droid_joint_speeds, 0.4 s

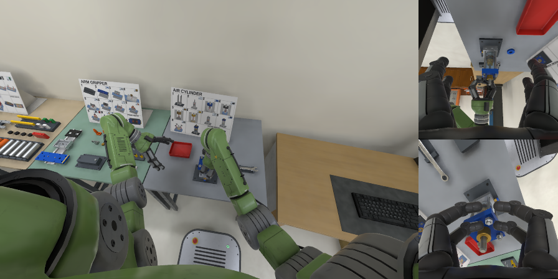R joints -35 -2 39 76 120 148 1, 428 44 152, 0 1 -100, -89 45 0, 15, tips 18 -15 130, 18 16 130, -18 16 131, -18 -16 131. L joints 34 -11 72 37 143 165 -96, 449 281 201, 0 -65 -76, 100 0 0, 126, tips 18 74 147, 18 -74 147, -18 -74 147, -18 74 147. Torso joints 830. Base. Camera 106 12 847, 58 8 -81, 14 -99 0

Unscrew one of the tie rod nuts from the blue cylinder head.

[-0.07, 0.14, -0.29, 0.21, -0.17, 0.20, 1.46, 0.88, 0.000, 0.000, 0.000, 0.000, 0.000, 0.000, 0.000, 0.000, 0.000, 0.000, 0.000, 0.000, 0.00, 0.00, 0.00, 0.00, 0.00, 0.00, 0.00, 0.00, 0.000, 0.000, 0.000, 0.000, 0.000, 0.000, 0.000, 0.000, 0.000, 0.000, 0.000, 0.000, 0.000, 0.000, 0.000, 0.000]
